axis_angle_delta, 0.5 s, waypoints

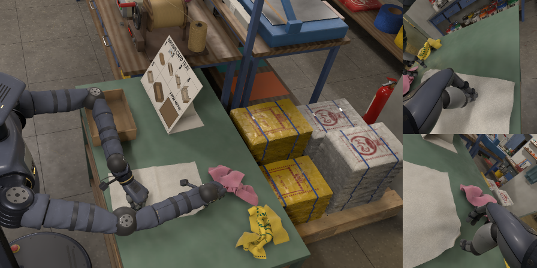R 754 -196 886, 3 3 -100, 72 69 4, 41, tips 15 19 125, 23 75 125, 6 75 125, -10 40 66, -22 39 59. L 459 -137 855, -6 -4 -100, -62 78 0, 0, tips 15 -46 125, 24 -47 125, 6 -45 124, -10 -43 56, -22 -42 51. Base. Camera 226 -1037 2270, 33 62 -72, 93 -36 11

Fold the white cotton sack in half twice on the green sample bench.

right position: -0.6 -0.4 3.2; rotation: -0.38 0.41 0.83 4.5; thumb: 0.0 0.0 0.0; index: 0.0 0.1 0.0; middle: 0.0 0.0 0.0; ring: 0.0 0.0 0.0; little: 0.0 0.0 0.0
left position: 0.1 0.0 -0.2; rotation: 0.42 0.09 0.90 0.2; thumb: 0.7 -4.3 -2.7; index: -0.9 2.1 -1.1; middle: -0.2 1.8 -1.3; ring: 0.0 0.0 0.0; little: 0.1 0.1 0.1
base: 0.0 0.0 0.0
